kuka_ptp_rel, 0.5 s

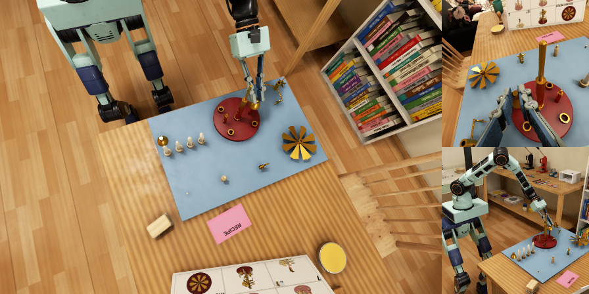R joints -33 49 33 107 76 -60 135, 490 404 140, 76 0 -65, 2 -100 1, 14. Torso joints 346. Base. Camera 737 122 701, -22 19 -96, 36 93 10

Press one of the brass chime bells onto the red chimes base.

PTP_REL {A1 -0.45, A2 1.53, A3 -0.59, A4 -0.38, A5 -1.23, A6 -0.16, A7 1.27}
GRIP(0.0)
